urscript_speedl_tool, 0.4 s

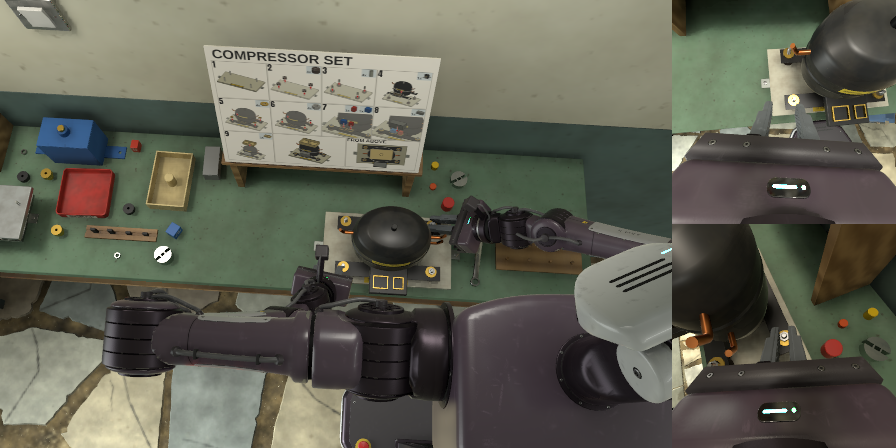R 227 1280 434, -69 67 28, 38 0 93, 12. L -14 1209 307, 13 82 56, 97 0 -23, 32. Base. Camera 1339, 0 95 32, 100 0 0

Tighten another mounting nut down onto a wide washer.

speedl(in_tool([-0.001, -0.001, 0.000, -0.01, 0.00, 0.00]), a=5) # right
rq_move(193) # right
speedl(in_tool([0.000, 0.000, 0.000, 0.00, 0.00, 0.00]), a=5) # left
rq_move(180) # left
set_base([0.000, 0.000, 0.000])
